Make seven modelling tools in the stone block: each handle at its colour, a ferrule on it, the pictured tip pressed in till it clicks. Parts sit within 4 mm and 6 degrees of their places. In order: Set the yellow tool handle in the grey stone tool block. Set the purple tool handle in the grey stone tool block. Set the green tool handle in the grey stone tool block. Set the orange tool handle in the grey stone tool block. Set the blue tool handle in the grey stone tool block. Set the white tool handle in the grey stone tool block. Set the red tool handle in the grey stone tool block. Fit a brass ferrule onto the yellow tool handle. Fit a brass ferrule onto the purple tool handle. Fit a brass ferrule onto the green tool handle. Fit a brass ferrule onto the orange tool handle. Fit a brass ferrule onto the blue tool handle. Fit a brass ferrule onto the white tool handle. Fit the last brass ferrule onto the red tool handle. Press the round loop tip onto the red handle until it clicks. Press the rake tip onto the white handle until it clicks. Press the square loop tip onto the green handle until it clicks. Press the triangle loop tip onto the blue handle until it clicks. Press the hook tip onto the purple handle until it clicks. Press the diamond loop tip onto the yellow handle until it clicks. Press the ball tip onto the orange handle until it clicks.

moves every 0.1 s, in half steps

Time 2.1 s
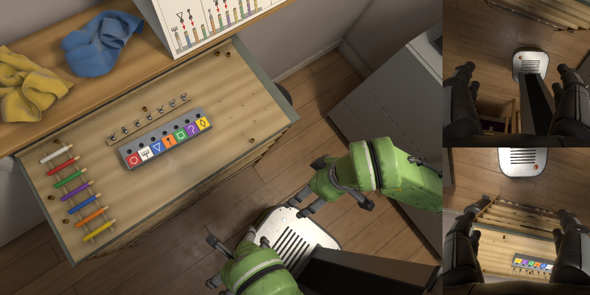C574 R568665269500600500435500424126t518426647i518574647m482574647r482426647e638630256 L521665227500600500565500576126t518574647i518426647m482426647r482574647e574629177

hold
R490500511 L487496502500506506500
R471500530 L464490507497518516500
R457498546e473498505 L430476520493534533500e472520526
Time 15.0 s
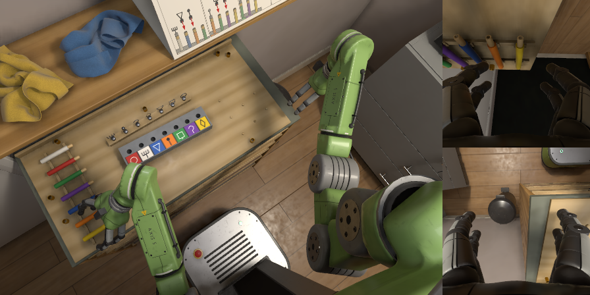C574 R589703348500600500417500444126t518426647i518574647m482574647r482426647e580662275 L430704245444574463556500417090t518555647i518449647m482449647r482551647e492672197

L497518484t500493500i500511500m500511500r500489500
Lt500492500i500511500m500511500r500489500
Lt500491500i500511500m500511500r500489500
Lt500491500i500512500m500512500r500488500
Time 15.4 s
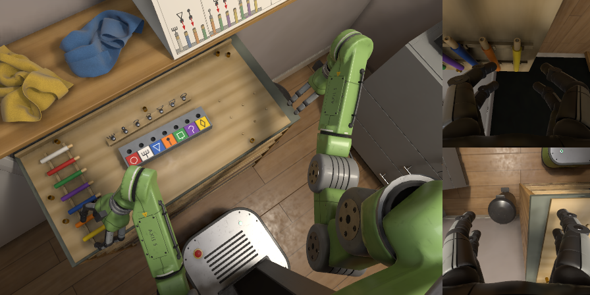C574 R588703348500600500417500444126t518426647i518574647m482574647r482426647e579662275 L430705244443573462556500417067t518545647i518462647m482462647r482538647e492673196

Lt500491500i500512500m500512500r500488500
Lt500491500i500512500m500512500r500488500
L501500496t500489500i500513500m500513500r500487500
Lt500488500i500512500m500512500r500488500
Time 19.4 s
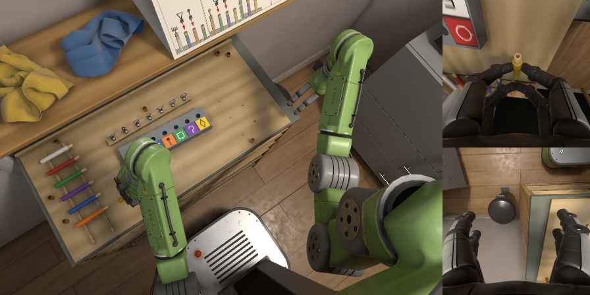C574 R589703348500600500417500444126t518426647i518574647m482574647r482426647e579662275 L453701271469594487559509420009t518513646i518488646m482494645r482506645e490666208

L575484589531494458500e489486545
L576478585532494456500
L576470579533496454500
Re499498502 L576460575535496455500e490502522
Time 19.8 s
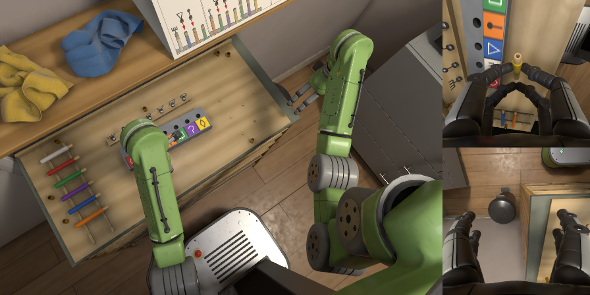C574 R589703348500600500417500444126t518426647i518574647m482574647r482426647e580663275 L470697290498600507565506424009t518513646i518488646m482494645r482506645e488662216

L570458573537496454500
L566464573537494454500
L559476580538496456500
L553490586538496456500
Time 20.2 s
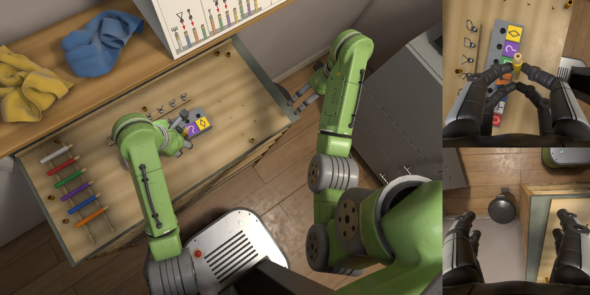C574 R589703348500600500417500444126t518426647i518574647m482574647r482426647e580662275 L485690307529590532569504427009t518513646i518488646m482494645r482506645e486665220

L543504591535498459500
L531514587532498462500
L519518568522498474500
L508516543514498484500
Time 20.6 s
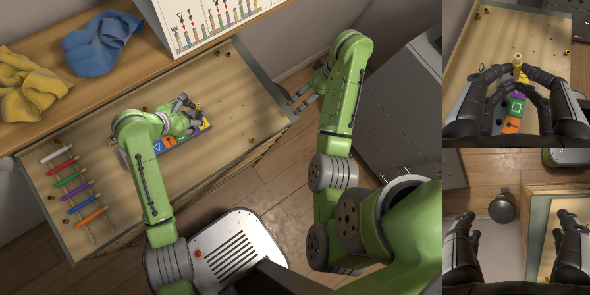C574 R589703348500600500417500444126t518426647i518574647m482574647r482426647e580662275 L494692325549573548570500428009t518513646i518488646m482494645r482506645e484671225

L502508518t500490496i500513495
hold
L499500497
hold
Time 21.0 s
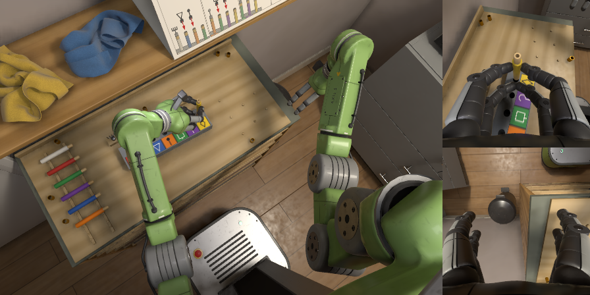C574 R589703348500600500417500444126t518426647i518574647m482574647r482426647e580662275 L494693328551570550570500429009t518513646i518488647m482494645r482506645e483672226

hold
L497500497503500499500
L496504494
L496510494
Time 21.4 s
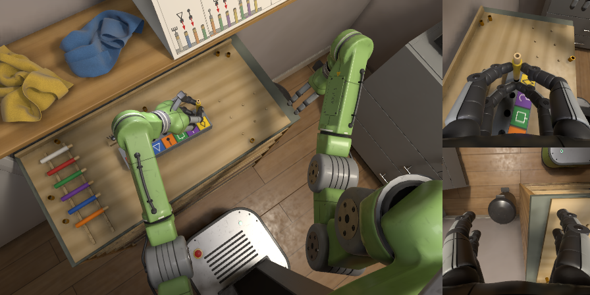C574 R589703348500600500417500444126t518426647i518574647m482574647r482426647e580662275 L494694328551569551570500429009t518513646i518488647m482494645r482506645e483672225

L497512497
L499512497
L499512497
L499516497
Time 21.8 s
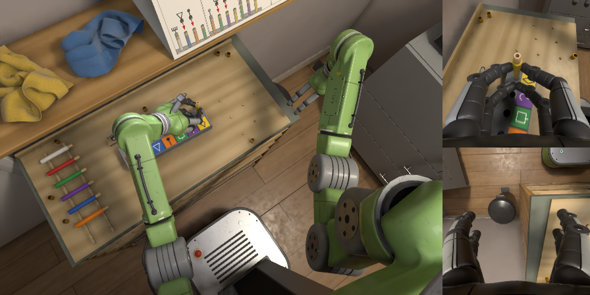C574 R589703348500600500417500444126t518426647i518574647m482574647r482426647e580662275 L493697328552569551570500429009t518513646i518488647m482494645r482506645e483673225

L499520497
L499522497
L499524497
L501516498
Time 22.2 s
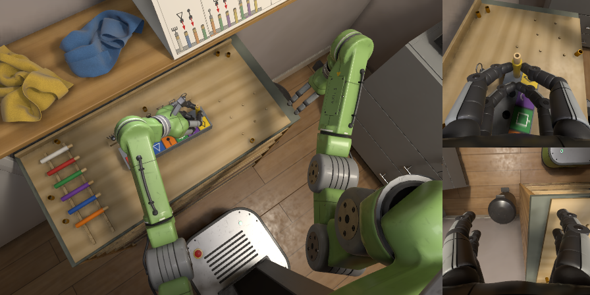C574 R589703348500600500417500444126t518426647i518574647m482574647r482426647e580662275 L493702328552569551570500429009t518513646i518488647m482494645r482506645e484675224

L501508498
hold
hold
hold
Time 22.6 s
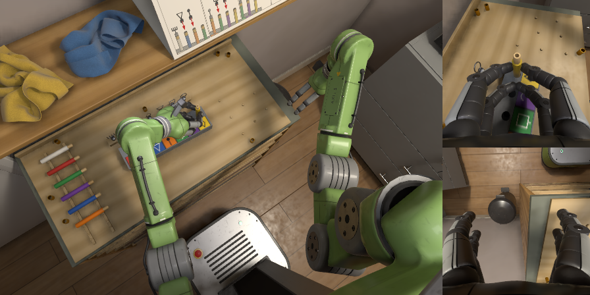C574 R589703348500600500417500444126t518426647i518574647m482574647r482426647e580662275 L493703328552569551570500429009t518513646i518488647m482494645r482506645e484675224

Lt500495498i500507498m500505498r500495498
Lt500501500i500501500m500501500r500499500
Li500499500m500499500r500501500
Lt500502500i500499500m500498500r500502500
Lt500502500i500498500r500502500
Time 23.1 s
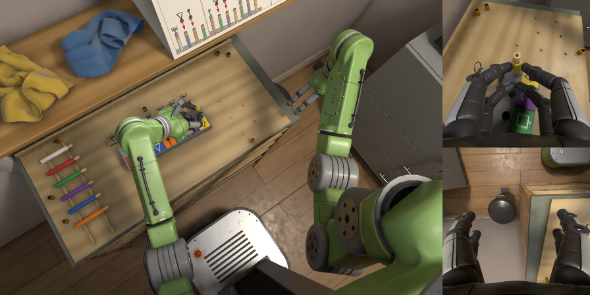C574 R589703348500600500417500444126t518426647i518574647m482574647r482426647e580662275 L493703328551569551570500429012t518515646i518486647m482493646r482507646e484675224

Lt500502500i500497500m500497500r500503500
Lt500502500m500496500r500504500
Lt500501500i500498499m500493500r500507500
Lt500499500
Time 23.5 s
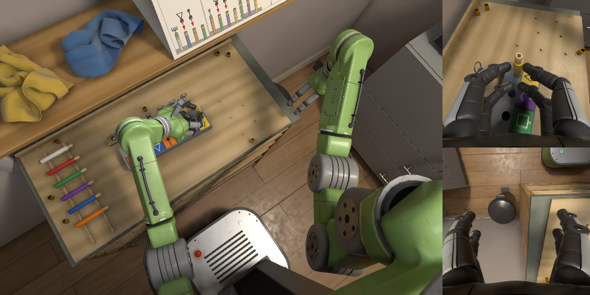C574 R589703348500600500417500444126t518426647i518574647m482574647r482426647e580662275 L493703328551569551570500429017t518517646i518484647m482488646r482512646e484675224

Lt500499500m500495501r500505501
L494498492
L484494480499500502500
L468488464495500509500
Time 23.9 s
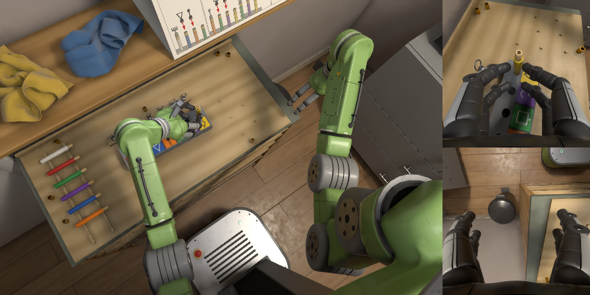C574 R589703348500600500417500444126t518426647i518574647m482574647r482426647e580662275 L492703326551569551570501429017t518516646i518483646m482484647r482516647e484675223

L452484443487500521500
L438484428479502531500e498486487
L432486422473502542500e499482491
L429490423469502547500
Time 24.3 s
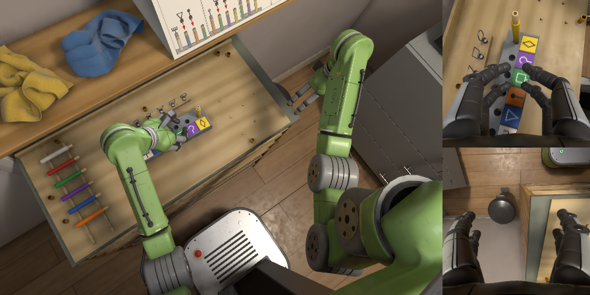C574 R589703348500600500417500444126t518426647i518574647m482574647r482426647e580662275 L479700313535584541569506428017t518516646i518483646m482484647r482516647e483673219

L428498427467502548500
L427504430465502547500
L426506432463502546500
L421506435463504546500
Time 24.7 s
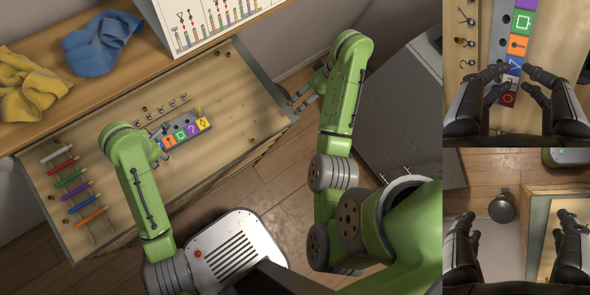C574 R589703348500600500417500444126t518426647i518574647m482574647r482426647e580662275 L463701298505598519565511425017t518516646i518483646m482484647r482516647e484668218

L416504435463504546500
L410502435463504546500e502490505
L402502435463504546500e499494502
L397502437464502545500e496502507
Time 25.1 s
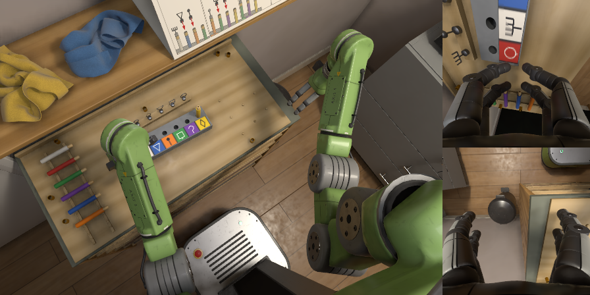C574 R589703348500600500417500444126t518426647i518574647m482574647r482426647e580662275 L443702284473596494559512420017t518516646i518483646m482484647r482516647e484666219

L390504443460502541500e488510517
L388506455460502537500
L392510465462500531500
L409514475470498526500
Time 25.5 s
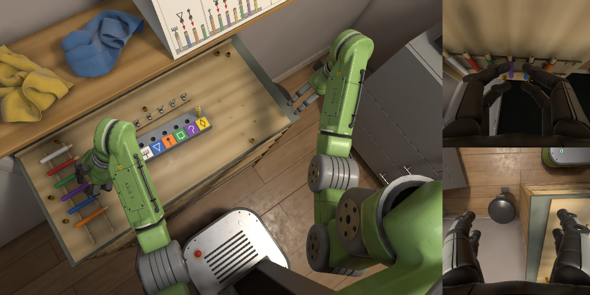C574 R589703348500600500417500444126t518426647i518574647m482574647r482426647e580662275 L420703274450581469556503418017t518516646i518483646m482484647r482516647e480669224

L438518483479500518500
L468516489490502511500
hold
L499500497499500502500
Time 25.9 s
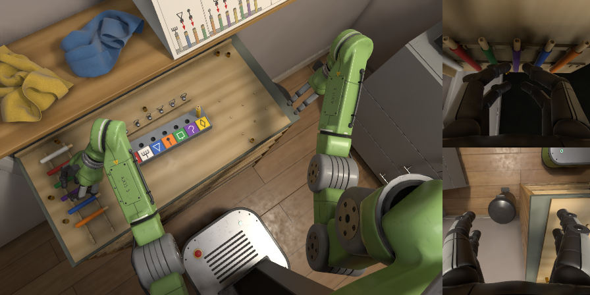C574 R588703348500600500417500444126t518426647i518574647m482574647r482426647e580662275 L411706271444573462556500417017t518516646i518483646m482484647r482516647e478671226

hold
hold
hold
L501510498
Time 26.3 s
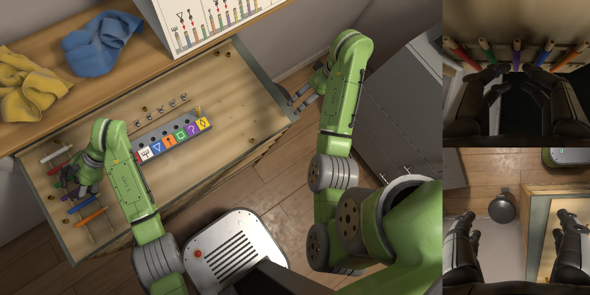C574 R589703348500600500417500444126t518426647i518574647m482574647r482426647e580662275 L411706272444573461557500418017t518516646i518483646m482484647r482516647e478671226

L501520498
L501526498500502500500
L501522498
L501514498
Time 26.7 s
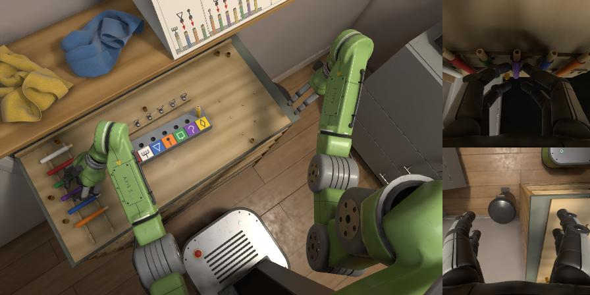C574 R589703348500600500417500444126t518426647i518574647m482574647r482426647e580662275 L411710272444573461556500417017t518516646i518483646m482484647r482516647e478673226

hold
hold
hold
Lt500495500i500504500m500505500r500495500
hold
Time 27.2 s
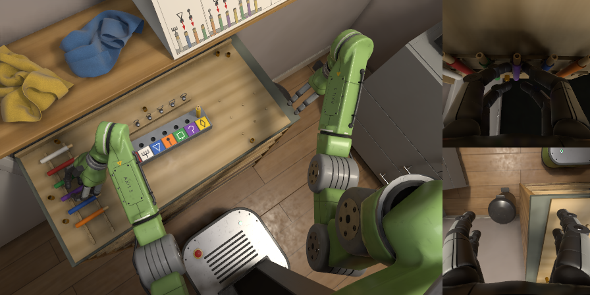C574 R589703348500600500417500444126t518426647i518574647m482574647r482426647e580662275 L411711272444573462556500417013t518514647i518485646m482486647r482515647e478673226

Lt500495500i500504500m500505500r500494500
Lt500501500i500501500m500506500r500494500
Li500499500m500505500r500494500
Lm500506500r500494500
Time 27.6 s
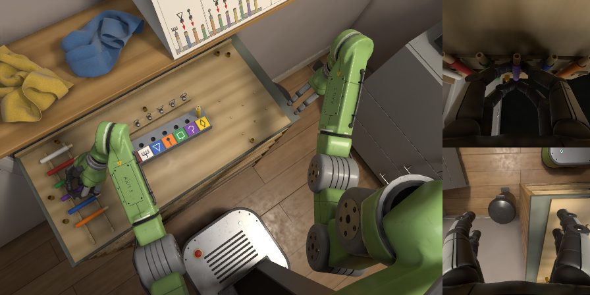C574 R589703348500600500417500444126t518426647i518574647m482574647r482426647e580662275 L411711272444573462556500417013t518515647i518485647m482492647r482508647e478673226

Lt500497499i500503499m500502499r500497499
Lt500493497i500509497m500507496r500494496
Lt500490496i500513495m500511494r500489494
Lt500490497i500514495m500512494r500488494
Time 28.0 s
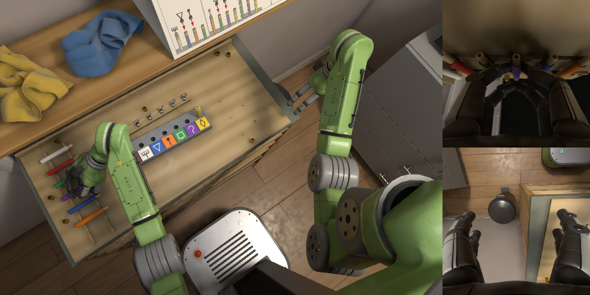C574 R589703348500600500417500444126t518426647i518574647m482574647r482426647e580662275 L411711272444573462556500417009t518512646i518487646m482494646r482506646e478673226

Lt500491497
hold
hold
L499484497
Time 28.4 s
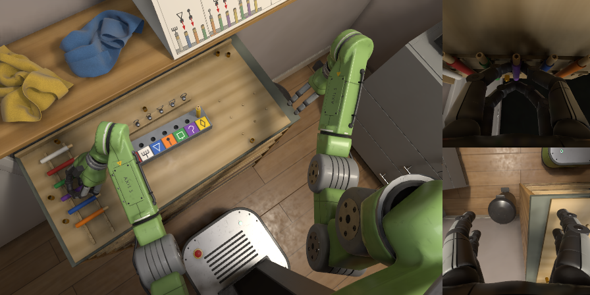C574 R589703348500600500417500444126t518426647i518574647m482574647r482426647e580662275 L411711272444573462556500417009t518512646i518487646m482494646r482505646e478673226

L503470499502500501500
L518462504508500496500
L539460509515502493500
L569462521527504488500
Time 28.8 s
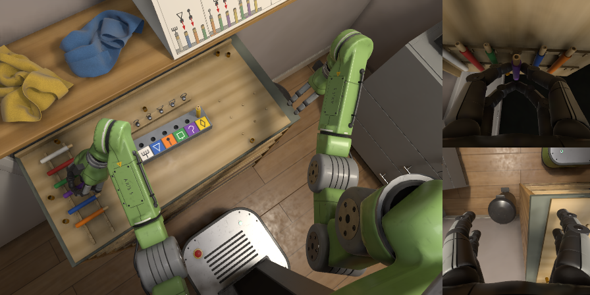C574 R588703348500600500417500444126t518426647i518574647m482574647r482426647e580662275 L417703274446578469555505417009t518512646i518487646m482494646r482505646e479671224

L593466532535504485500
L601468543538502477500
L599468549539500471500e516478491
L595468556537498466500
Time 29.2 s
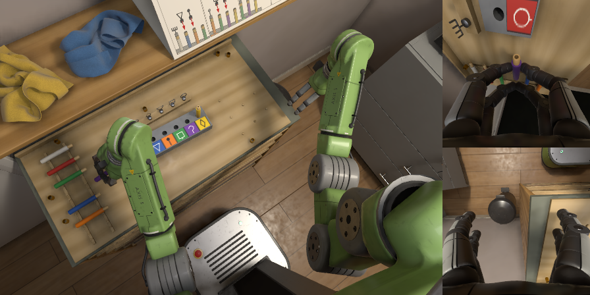C574 R589703348500600500417500444126t518426647i518574647m482574647r482426647e580662275 L438697284459591493556519419009t518512646i518487646m482494646r482505646e485667219

L591468561536498464500
L586472563533498459500
L583476560533498454500
L579480554533498454500
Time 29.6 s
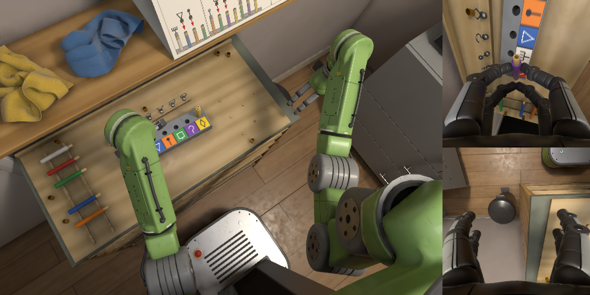C574 R589703348500600500417500444126t518426647i518574647m482574647r482426647e580662275 L457692298487598515563520425009t518512646i518487646m482494646r482505646e485661220

L574484549533498454500
L571490546533498452500
L567494544531500452500
L563502543531500452500
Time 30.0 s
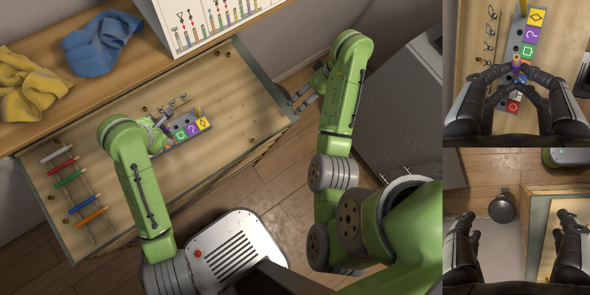C574 R589703348500600500417500444126t518426647i518574647m482574647r482426647e580662275 L473690309519591536569514429009t518512646i518487646m482494646r482505646e485661218

L560508546530500451500
L552512552524502453500
L543514555521504457500
L529516546515504467500
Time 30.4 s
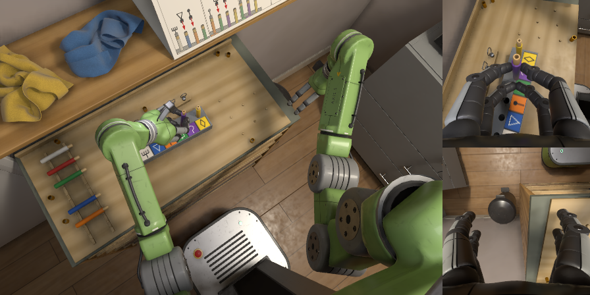C574 R589703348500600500417500444126t518426647i518574647m482574647r482426647e580662275 L484692320546574549570503429009t518512646i518487646m482494646r482505646e483666219

L514514532510502478500
L505506516
L501502503
hold
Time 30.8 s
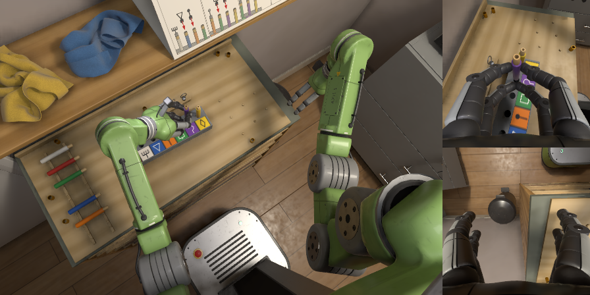C574 R589703348500600500417500444126t518426647i518574647m482574647r482426647e580662275 L486694323551570550570500429009t518512646i518487646m482494646r482505646e482667222

L501500496501500498500
hold
hold
L498500495502500501500
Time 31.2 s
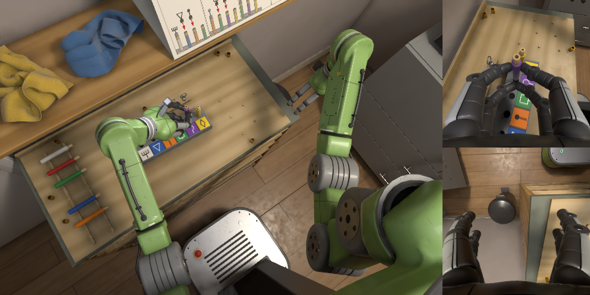C574 R589703348500600500417500444126t518426647i518574647m482574647r482426647e580662275 L486694323551569550570500429009t518512646i518487646m482494646r482505646e482667222

L498502493
L498506495
L499510497
L499512497
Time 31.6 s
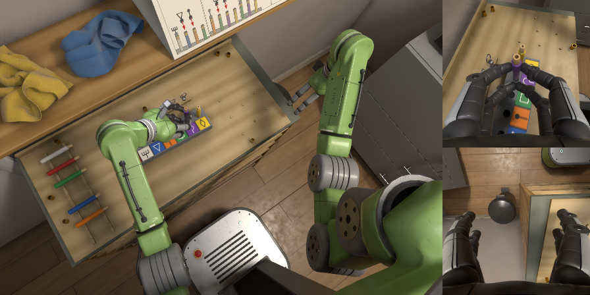C574 R589703348500600500417500444126t518426647i518574647m482574647r482426647e580662275 L485696323551569551570500429009t518512646i518487646m482494646r482505646e482668221

L499512497
L499514497
L501520498
L501524496
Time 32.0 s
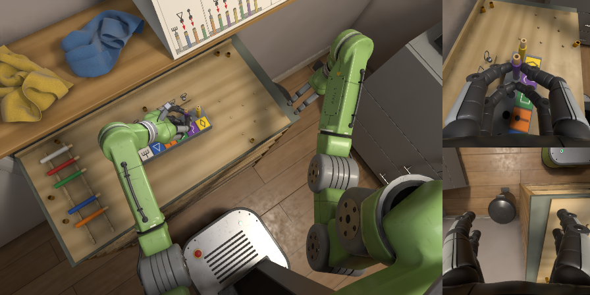C574 R589703348500600500417500444126t518426647i518574647m482574647r482426647e580662275 L485699323551569551570500429009t518512646i518487646m482494646r482505646e482669221

L499524496
L499516497
L499508497
L501502498
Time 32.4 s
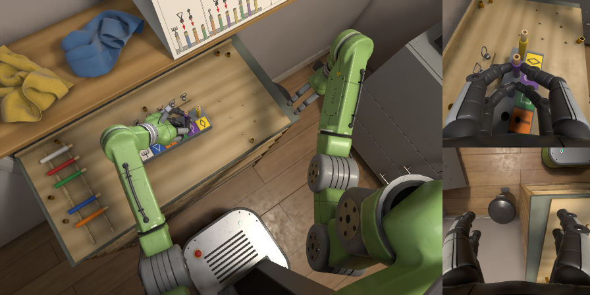C574 R589703348500600500417500444126t518426647i518574647m482574647r482426647e580662275 L485703323551569551570500429009t518512646i518487646m482494646r482505646e482670220

hold
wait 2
Lt500496498i500507497m500506497r500494497
Lt500501500i500501500m500501500r500499500
Li500499500m500499500r500501500
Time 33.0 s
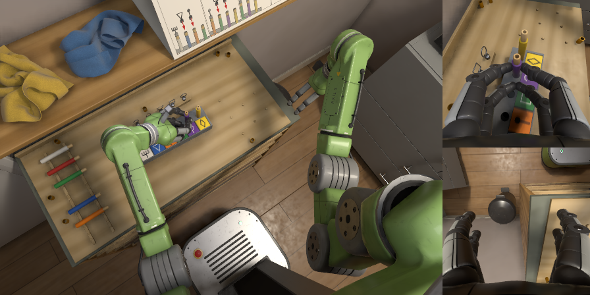C574 R589703348500600500417500444126t518426647i518574647m482574647r482426647e580662275 L485703323551569551570501429010t518513647i518487646m482494646r482506646e482670220

Lt500501500i500498500m500498500r500502500
Lt500502500i500498500m500498500r500502500
Lt500503500i500497500m500497500r500503500
Lt500503500i500497500m500496500r500504500
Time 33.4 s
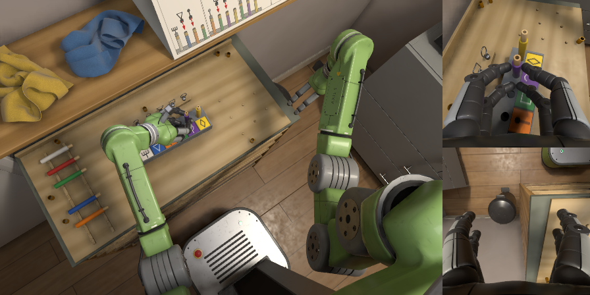C574 R589703348500600500417500444126t518426647i518574647m482574647r482426647e580662275 L485703323551569551570501429015t518516647i518484647m482491646r482508646e482670220

Lt500501500i500498500m500493500r500507500
Li500500499r500507501
Li500501500
L494498492499500502500m500498501r500503500
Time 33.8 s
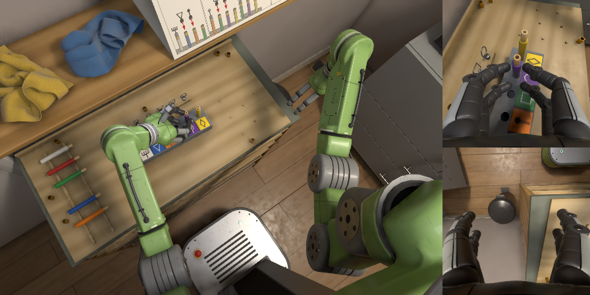C574 R589703348500600500417500444126t518426647i518574647m482574647r482426647e580662275 L485703323551569551570501429017t518517647i518483646m482485646r482515647e482670220

L483494482
L467488466496500507500
L451486445490500518500
L437484432483500530500
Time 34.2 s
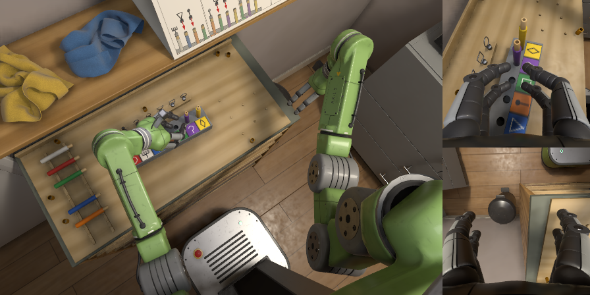C574 R589703348500600500417500444126t518426647i518574647m482574647r482426647e580662275 L479701316547574548570503429017t518517647i518484647m482484647r482517646e482669217

L425486422477502541500
L422490420471502547500
L420494424469502548500
L422496431469502548500
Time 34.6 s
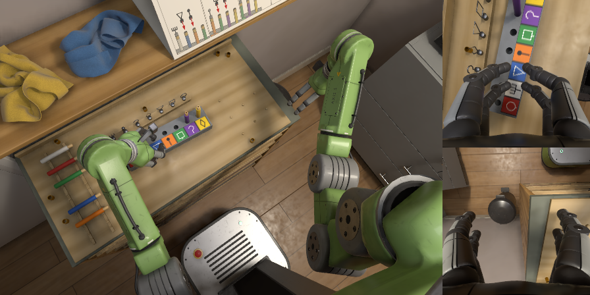C574 R589703348500600500417500444126t518426647i518574647m482574647r482426647e580662275 L462700300521592533567512427017t518517647i518484647m482484647r482517646e482665213

L423500435468504550500
L421504439466504550500
L420508443465502547500
L420512449465502547500
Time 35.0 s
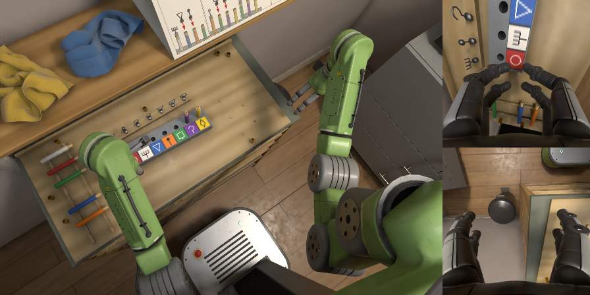C574 R589703348500600500417500444126t518426647i518574647m482574647r482426647e580662275 L445701287488599511560516422017t518517647i518484647m482484647r482517646e483664214

L418518457465502547500
L412518468462500544500
L403514480460500541500
L397510492457498538500
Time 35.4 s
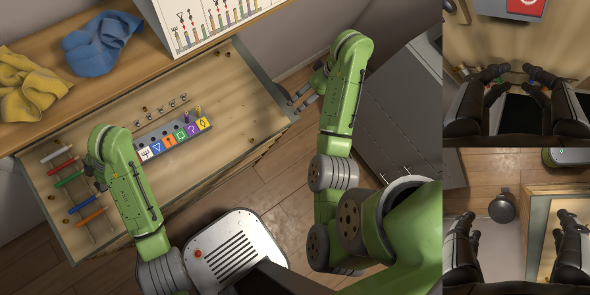C574 R589703348500600500417500444126t518426647i518574647m482574647r482426647e580662275 L425704280459590486555512418017t518517647i518484647m482484647r482517646e481667220

L396504502457496532500
L408502509466496524500
L436506508477498518500
L465508503486500510500
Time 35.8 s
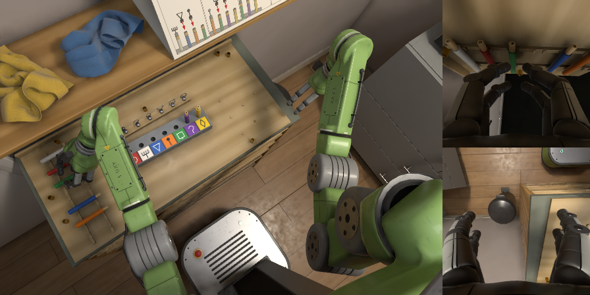C574 R588703348500600500417500444126t518426647i518574647m482574647r482426647e580662275 L406705281446575463557501418017t518517647i518484647m482484647r482517646e474665234

L487502500
hold
hold
hold
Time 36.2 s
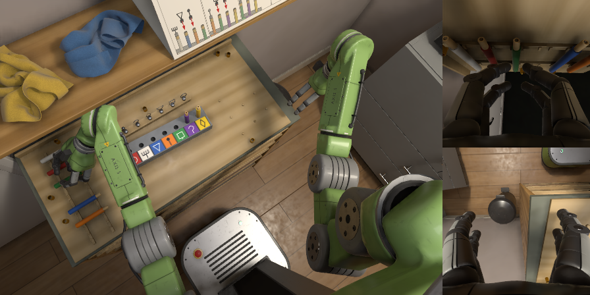C574 R589703348500600500417500444126t518426647i518574647m482574647r482426647e580662275 L405706281444573461557500418017t518517647i518484647m482484647r482517646e473665235

L498512499
L499522497
L499526497
L501522498502502501500
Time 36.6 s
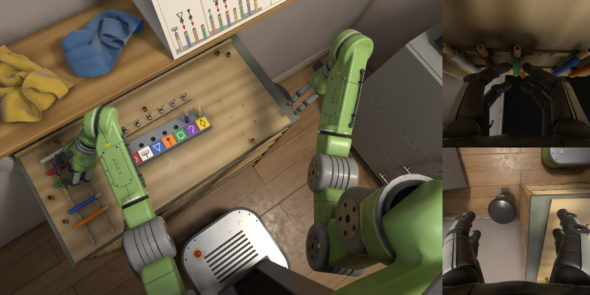C574 R589703348500600500417500444126t518426647i518574647m482574647r482426647e580662275 L404710281444573461557500418017t518517647i518484647m482484647r482517646e473666235

L501512498
L501504496
L501500498500500500500
hold
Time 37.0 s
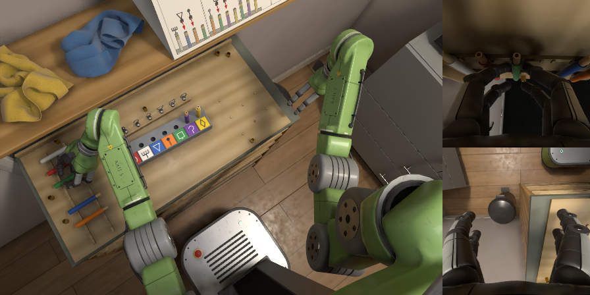C574 R589703348500600500417500444126t518426647i518574647m482574647r482426647e580662275 L405711281443573462556500417017t518517647i518484647m482484647r482517646e473667235

L499498497
Lt500497500i500503500m500504500r500498500
Lt500495500i500505500m500506500r500496500
Lt500495500i500505500
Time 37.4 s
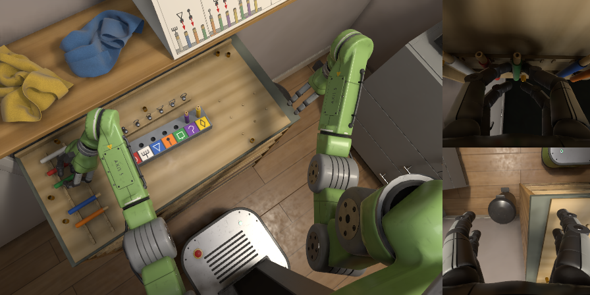C574 R589703348500600500417500444126t518426647i518574647m482574647r482426647e580662275 L404711281444573462556500417012t518514647i518486647m482487647r482515646e473667235

Li500505500m500506500r500496501
Lt500500499i500500499m500506499r500496500
Li500500499m500506499r500495500
L501500498r500494500
